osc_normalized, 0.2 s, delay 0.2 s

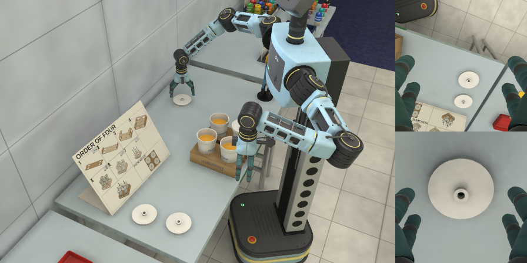R 459 -438 59, 0 0 -100, -100 -1 0, 104, tips 18 -60 131, 19 60 131, -19 60 131, -19 -60 131. L 319 398 335, 0 0 -100, 25 97 0, 104, tips 19 60 131, 19 -60 131, -19 -60 131, -19 60 131. Base. Camera 602 1322 1325, -10 -74 -66, -99 13 0

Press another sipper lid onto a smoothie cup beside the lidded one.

[0.002, 0.000, -0.064, 0.002, -0.006, 0.000, -0.86, 0.000, 0.000, 0.000, 0.000, 0.000, 0.000, 0.000, 0.000, 0.000, 0.000, 0.000, 0.000, 0.000, 0.000, 0.000, 0.000, 0.000, 0.000, -0.85, 0.000, 0.000, 0.000, 0.000, 0.000, 0.000, 0.000, 0.000, 0.000, 0.000, 0.000, 0.000, 0.000, 0.000, 0.000]
